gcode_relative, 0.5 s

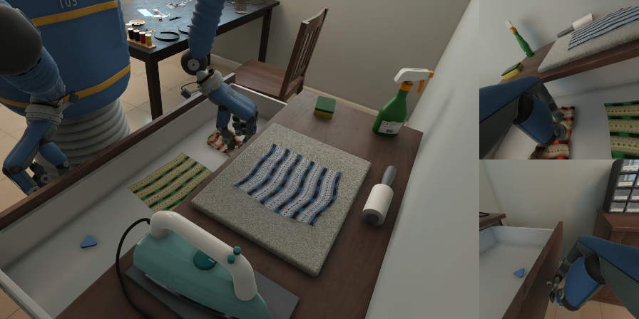R 348 -310 42, 53 -4 -85, -6 -100 1, 11, tips 26 42 198, 32 85 199, 11 72 101, -19 69 90. L 619 193 51, 8 -3 -100, -90 -44 -5, 0, tips 27 -56 197, 30 -93 199, 10 -70 118, -18 -65 105. Camera 1048 -559 730, -36 66 -65, 84 54 8

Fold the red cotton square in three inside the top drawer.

T1 G91 G1 X0.0 Y-0.1 Z0.0 A0.0 B0.0 C0.0 S0.1
T2 G91 G1 X4.3 Y3.8 Z-17.4 A-0.5 B0.8 C5.9 S3.3
T2 M100 (thumb) -0.2 3.1 -0.2
T2 M100 (index) -0.6 -4.2 -0.4
T2 M100 (middle) 0.7 -0.2 -0.9
T2 M100 (ring) 0.0 -1.2 -0.2
